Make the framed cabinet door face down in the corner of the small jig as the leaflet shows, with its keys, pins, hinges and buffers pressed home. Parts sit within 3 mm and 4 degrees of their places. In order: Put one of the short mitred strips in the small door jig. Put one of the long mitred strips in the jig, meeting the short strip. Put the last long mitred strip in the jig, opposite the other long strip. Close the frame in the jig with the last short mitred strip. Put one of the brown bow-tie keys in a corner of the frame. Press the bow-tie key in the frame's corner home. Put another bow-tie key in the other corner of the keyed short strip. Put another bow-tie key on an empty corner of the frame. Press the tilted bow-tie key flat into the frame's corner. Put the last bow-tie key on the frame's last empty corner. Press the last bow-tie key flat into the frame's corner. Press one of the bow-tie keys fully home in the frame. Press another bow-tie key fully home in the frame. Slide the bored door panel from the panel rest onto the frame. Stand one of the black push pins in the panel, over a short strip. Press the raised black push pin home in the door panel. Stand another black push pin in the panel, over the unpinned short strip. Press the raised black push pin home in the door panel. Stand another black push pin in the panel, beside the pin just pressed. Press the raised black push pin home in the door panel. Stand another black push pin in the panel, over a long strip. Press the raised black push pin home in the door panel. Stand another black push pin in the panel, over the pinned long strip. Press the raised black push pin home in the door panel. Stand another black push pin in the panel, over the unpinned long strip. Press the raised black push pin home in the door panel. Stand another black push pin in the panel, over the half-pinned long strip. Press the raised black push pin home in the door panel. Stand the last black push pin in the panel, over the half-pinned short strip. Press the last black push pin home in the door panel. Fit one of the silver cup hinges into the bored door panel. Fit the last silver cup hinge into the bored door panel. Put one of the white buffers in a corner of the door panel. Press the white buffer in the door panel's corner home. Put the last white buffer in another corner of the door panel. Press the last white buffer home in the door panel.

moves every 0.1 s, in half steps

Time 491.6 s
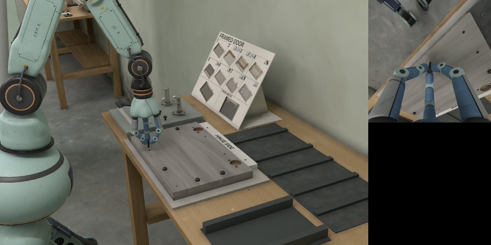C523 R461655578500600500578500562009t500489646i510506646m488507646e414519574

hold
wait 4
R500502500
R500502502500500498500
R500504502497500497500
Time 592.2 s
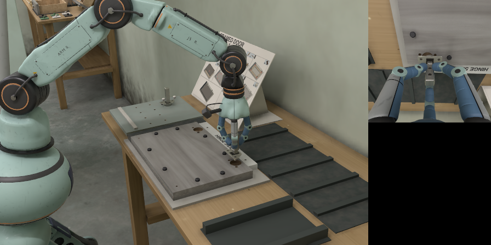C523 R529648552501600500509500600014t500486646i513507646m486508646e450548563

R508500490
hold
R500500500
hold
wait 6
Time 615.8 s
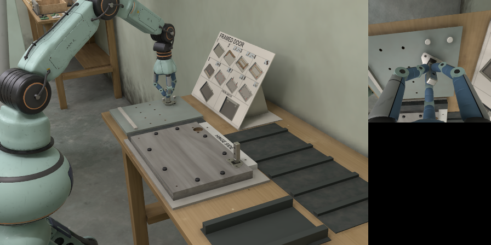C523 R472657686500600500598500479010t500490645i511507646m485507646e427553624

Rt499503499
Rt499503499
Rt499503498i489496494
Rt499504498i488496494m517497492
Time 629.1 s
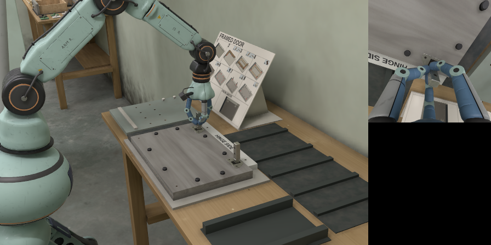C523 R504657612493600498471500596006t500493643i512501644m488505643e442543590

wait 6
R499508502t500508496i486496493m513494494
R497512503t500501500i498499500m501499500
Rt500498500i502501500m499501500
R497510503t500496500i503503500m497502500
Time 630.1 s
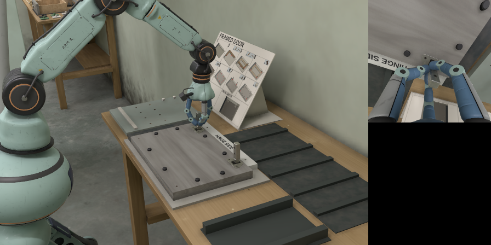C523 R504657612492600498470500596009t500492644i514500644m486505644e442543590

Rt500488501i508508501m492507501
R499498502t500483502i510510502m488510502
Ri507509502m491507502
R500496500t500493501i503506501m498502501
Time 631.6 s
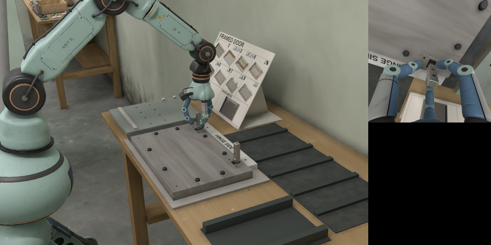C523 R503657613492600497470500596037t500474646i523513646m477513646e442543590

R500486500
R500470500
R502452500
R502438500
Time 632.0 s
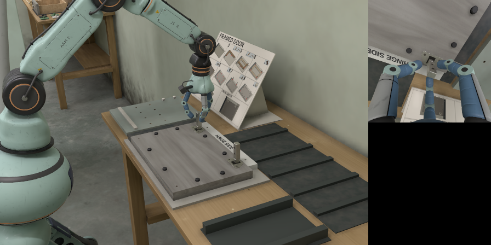C523 R503649613492600498470500596037t500474646i523513646m477513646e440541590

R500438500500502500500
R499448502500504498500
R490466519501510496500
R481482538502516493500
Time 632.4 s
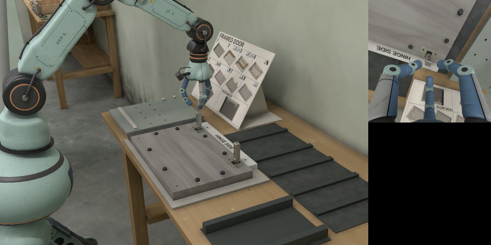C523 R502639615495600498476500597037t500474646i523513646m477513646e435536588

R473492558502520493500
R471496571500520494500
R472498571500520494500
R475498564503522495500
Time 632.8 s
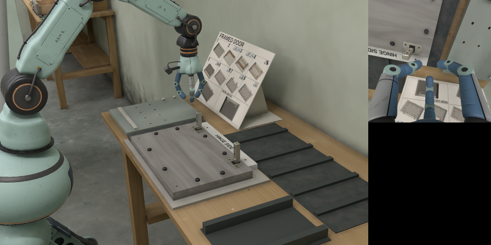C523 R496639630500600499491500600037t500474646i523513646m477513646e430533593

R474500560501526498500
R476504560500528498500
R476506560500528500500
R475506558502528500500
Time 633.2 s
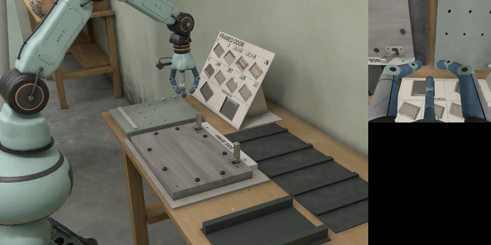C523 R491639643501600499512501599037t500474646i523513646m477513646e428534598

R473506558502528500500
R472506563500528500500
R474506562500528502500
R474506562502528501500
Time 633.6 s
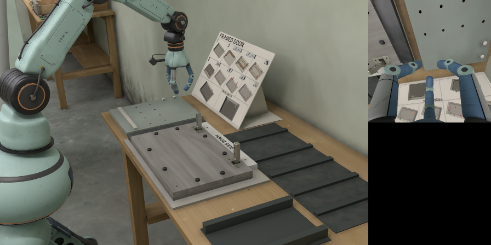C523 R485641656500600499533500594037t500474646i523513646m477513646e427537605

R473510558502528500500
R473510556500528500500
R475510558500528500500
R477510557500528500500
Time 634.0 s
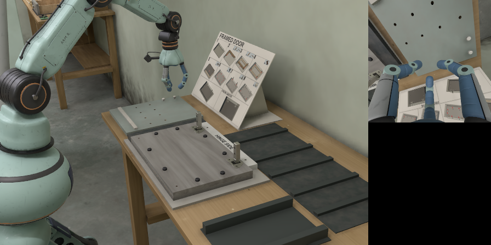C523 R480642667500600499550500586037t500474646i523513646m477513646e426540611

R475512558502530500500
R475514558502528500500
R476516560500522500500
R473518565500518500500
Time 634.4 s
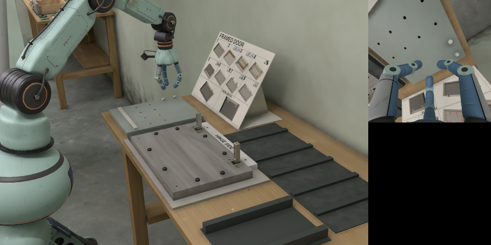C523 R474646682500600499568500573037t500474646i523513646m477513646e425546619

R471522565502514500500
R473524565502514500500
R475530558500514500500
R481534548500512500500
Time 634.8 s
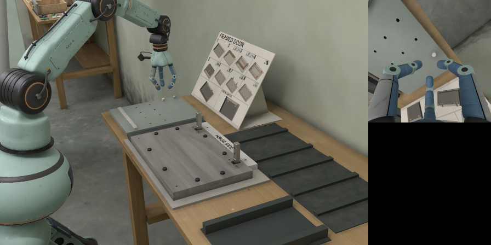C523 R468652695500600499576501566037t500474646i523513646m477513646e424554628

R489536530502510500500
R495534512502506500500
R498528500502504500500
R500524498
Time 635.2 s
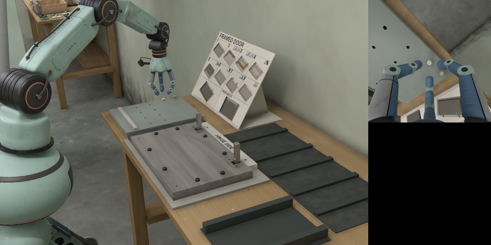C523 R467658698501600500578500562037t500474646i523513646m477513646e424559631

R500514500
hold
hold
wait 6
R500502500t500505500i496498500m504498500
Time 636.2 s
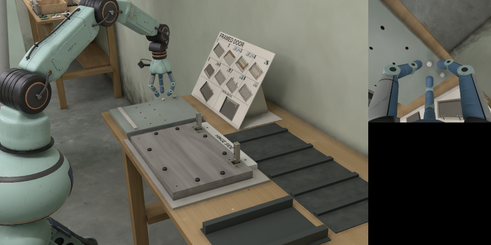C523 R467660698501600500578500562036t500474646i523513646m477513646e425560631

R500504500
R502506500t500505500m504498500
R503508497t500502499i498499499m503498499
R501510498t500506498i492495497m508495497
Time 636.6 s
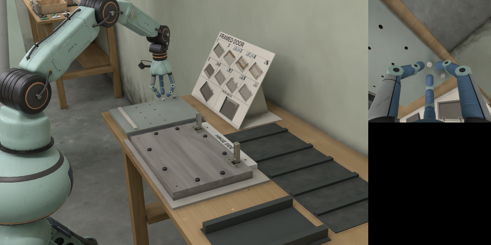C523 R467661698501600500578500562027t500479646i519511646m481511646e425560631

R502512500t500502499i498499499m502499499
R500512500t500504499i495497498m505497498
R500510500t500497502i503502502m497502502
R498510500
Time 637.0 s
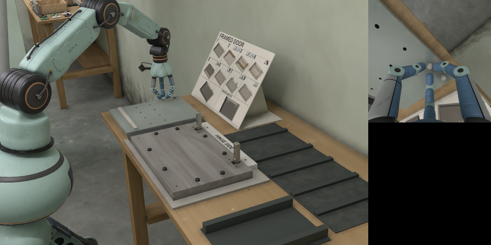C523 R467663698501600500578500562020t500481646i516509645m485509645e425562632

R500512500t500497501
R500510500
R500508500
R500506500
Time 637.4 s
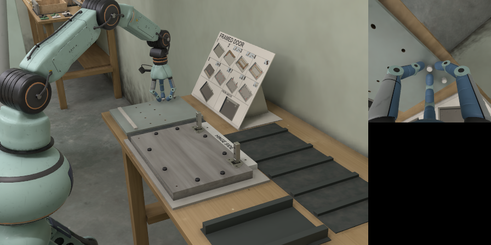C523 R467666698501600500578500562025t500480646i518510646m483510647e426563632

R502504500
R502502500
R500502500
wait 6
Ri501499500
Rt500504500i497497500m504497500
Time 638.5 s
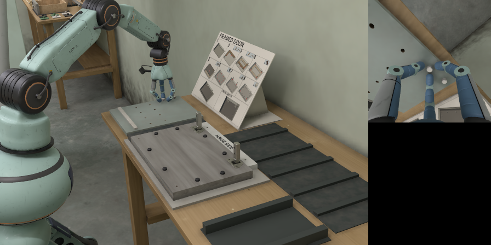C523 R467666697501600500578500562025t500480646i517511646m482510647e426563632

R500500500
Rt500504500i496498500m504497500
Rt500504500i496498500m505497500
Rt500504500i496498500m505498500
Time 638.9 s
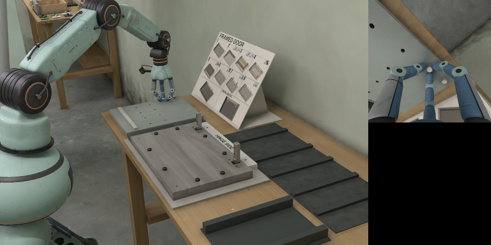C523 R467666697501600500578500562015t500484646i514508646m487507647e426563632

Rt500504500i496498500m505498500
Rt500504500i496498500m505497500
Rt500502499i497498498m504498498
Rt500505497i493496495m508496495
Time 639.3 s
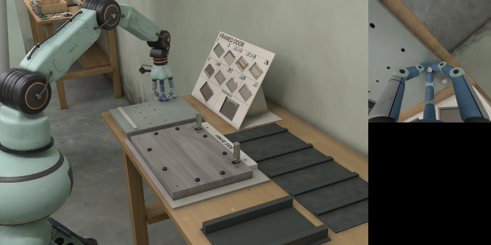C523 R467666697501600500578499562010t500487647i512507647m489506648e426563632

Rt500507496i490494494m511494493
Ri490495495m509495494
hold
hold
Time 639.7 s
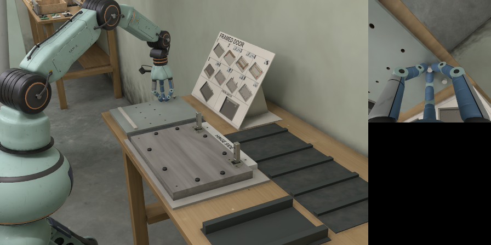C523 R467666697501600500578500562008t500488646i512506646m490505646e426563633

Rt500505497i492497496m507496496
Rt500504498i494498497m506497497
Ri494497497
hold
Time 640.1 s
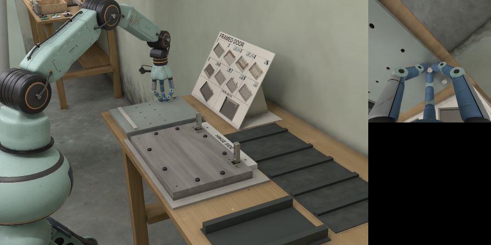C523 R467666697501600500578500562009t500487646i512506646m490506646e426563633

R500498500
R500496500
R500494500
R500492500
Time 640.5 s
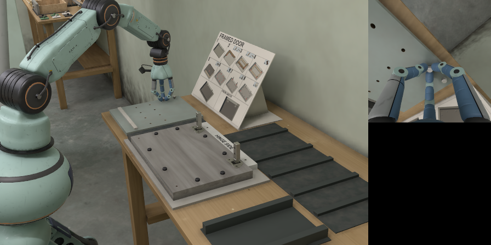C523 R467665697501600500578500562009t500487646i512506646m490506646e426563632

R500492500
R498492500
R498490500
R500490500
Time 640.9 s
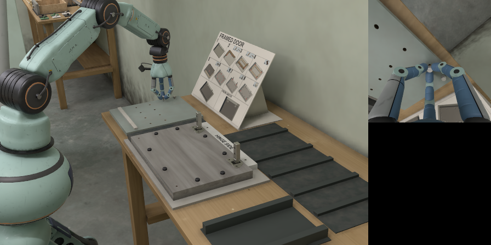C523 R467663698501600500578500562009t500487646i512506646m490506646e425561632

R500492500
hold
R500498500
R500498500
